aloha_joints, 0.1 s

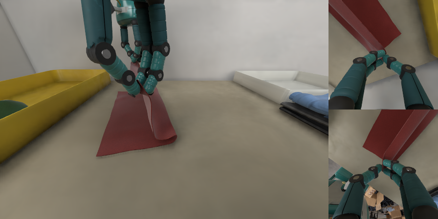R joints 123 35 -77 117 97 -88 149, 345 36 113, 4 -3 -100, 77 -64 4, 0, tips 0 -10 147, 12 7 148, -12 7 149. L joints 112 43 -68 68 93 -96 -73, 610 98 123, -3 -4 -100, 53 85 -5, 0, tips 0 6 146, 12 -4 148, -12 -6 147. Torso joints 385. Base. Head 0 29. Camera 187 0 156, 88 0 -48, 0 -100 0
[1.959, 0.758, -1.188, 1.179, 1.620, -1.673, -1.267, 0.00, 0.000, 0.006, 0.146, 0.012, -0.004, 0.148, -0.012, -0.006, 0.147, 2.140, 0.609, -1.336, 2.049, 1.694, -1.534, 2.599, 0.00, 0.000, -0.010, 0.147, 0.012, 0.007, 0.148, -0.012, 0.007, 0.149, 0.385, 0.000, 0.000, 0.000, 0.002, 0.500]

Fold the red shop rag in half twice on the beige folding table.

[1.987, 0.702, -1.195, 1.135, 1.598, -1.679, -1.252, 0.00, 0.000, -0.010, 0.139, 0.012, 0.009, 0.142, -0.012, 0.005, 0.142, 2.121, 0.678, -1.318, 2.091, 1.714, -1.534, 2.571, 0.00, 0.000, 0.007, 0.139, 0.012, -0.006, 0.142, -0.012, -0.008, 0.142, 0.385, 0.000, 0.000, 0.000, 0.002, 0.501]
